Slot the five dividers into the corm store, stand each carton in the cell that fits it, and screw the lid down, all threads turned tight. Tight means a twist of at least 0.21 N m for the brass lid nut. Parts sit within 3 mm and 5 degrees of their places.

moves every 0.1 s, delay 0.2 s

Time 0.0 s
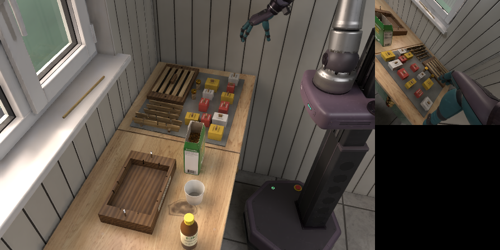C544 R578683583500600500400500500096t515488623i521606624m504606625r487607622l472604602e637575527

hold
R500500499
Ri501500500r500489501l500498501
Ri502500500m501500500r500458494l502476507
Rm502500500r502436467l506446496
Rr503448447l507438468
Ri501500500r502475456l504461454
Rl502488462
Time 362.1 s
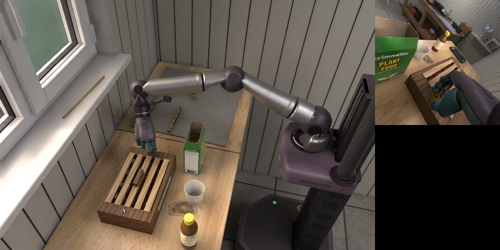C544 R463735463499600500518500402019t516528624i523562625m506563625r490543556l478541551e542676495

R503500503
R503500503
R504500502t499513497
R503500500
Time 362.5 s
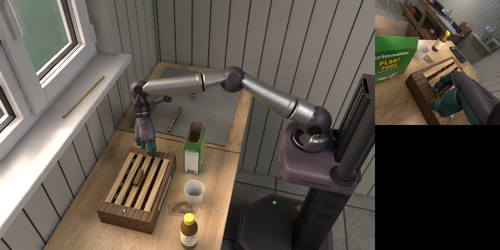C544 R463736464499600500518500402019t516528624i523562625m506563625r490543556l478541551e542676495

R503500499
R501501499
R501502500
R501503501
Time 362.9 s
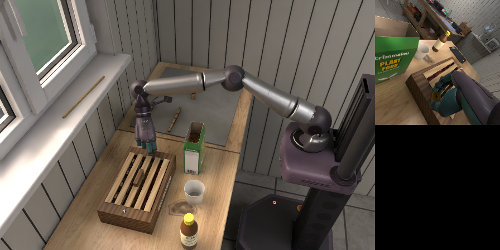C544 R463736463499600500518500402019t515528624i523561625m506563625r490543556l478541551e542675496

R501503501
R502503501
R502503501
R502502501
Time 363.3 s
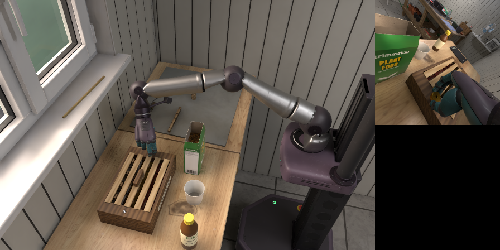C544 R463737463500600500518500402019t514528624i523561625m506563625r490543556l478541551e542676496

hold
hold
R501500501500509499500
R501501501500519499500
R501500501500528500500
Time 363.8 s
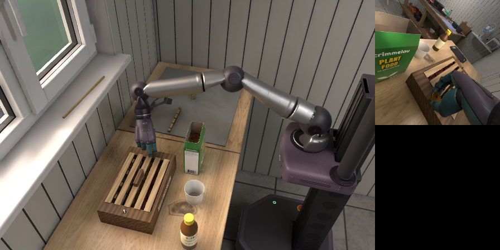C544 R463738463499600500518500402019t514528624i523561625m506563626r490543556l478541551e542676496

R501500501500533500500
R500500501500537500500
R500500502500540500500t502514496i500496499
R500500502500544501500
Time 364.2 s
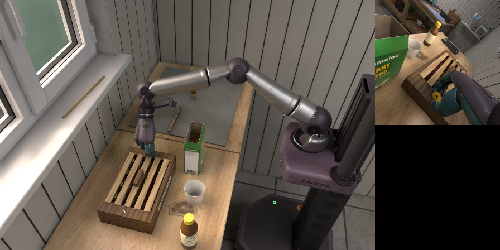C544 R463738463500600500492500400019t514528624i523561625m506563626r490543556l478541551e547668500

R500499503500548501500
R501499503500551501500
R501499502500552500500
R501499502501548501500
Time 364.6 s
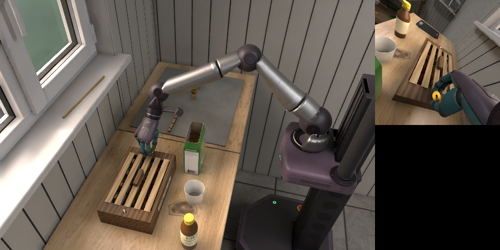C544 R462738463501600500446500416019t515529624i524561625m506564626r490543556l478541551e556655501

R500499502501543500500
R501499502501536501500
R501499501500531500500
R501499501501527501500
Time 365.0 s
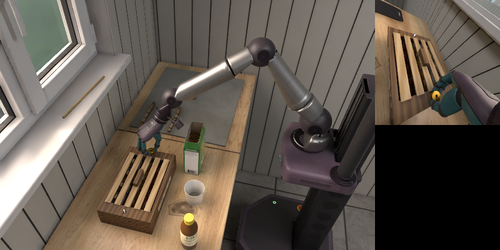C544 R462738463501600500410500457019t515529624i524562625m506564626r490543556l478541551e563643488

R501499501501525500500
R502499501501524500500
R502499501500524500500
R502499501500524500500
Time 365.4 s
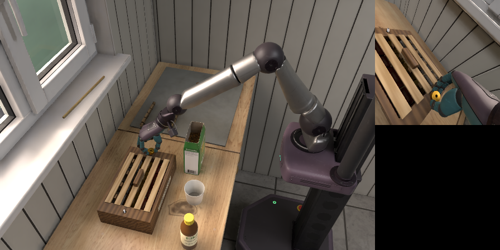C544 R462738463500600500401500490019t516529624i524562625m506564626r490543556l478541551e565639471

R502499501501525500500
R502499501501526500500
R502499501501529500500t500512497i498494498m500490496
R502499500500533500500
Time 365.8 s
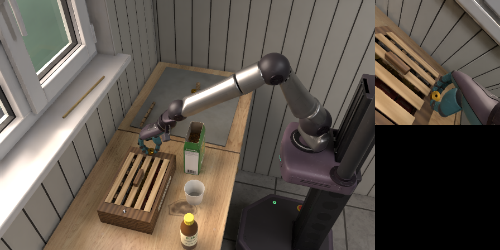C544 R462738463500600499401500514019t516529624i524562625m506564626r490543556l478541551e566640456

R502499500500538500500
R503499500500545500500
R503500500501550499500
R503501500501553499500
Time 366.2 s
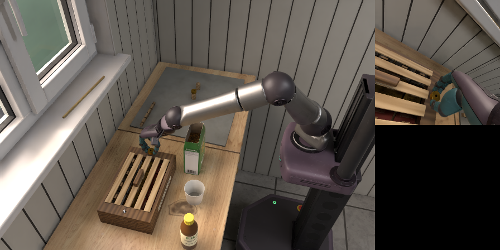C544 R462738463500600499412500547019t516529624i523562625m507564626r490543556l478541551e566646438

R503501500501552499500
R503501500500549500500
R503501500500545500500
R503501500500541499500
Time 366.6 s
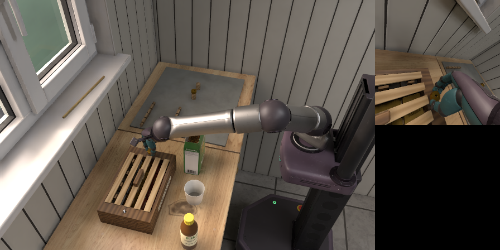C544 R462738463500600500458500591019t516529624i523562625m507564626r490543556l478541551e561661425

R503501501500538499500
R503500500499534499500
R503500500499530499500
R503500500499520499500
